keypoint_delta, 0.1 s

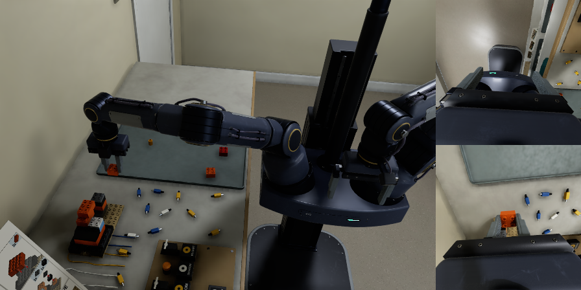R -295 786 823, 1 100 1, 99 -1 -11, 31. L 360 642 596, 0 100 0, -99 0 12, 110. Base. Camera 906, 2 64 77, 100 -4 0

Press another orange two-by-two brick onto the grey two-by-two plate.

R477502458529500495469501502 L500500500500500501500500501 B500500500
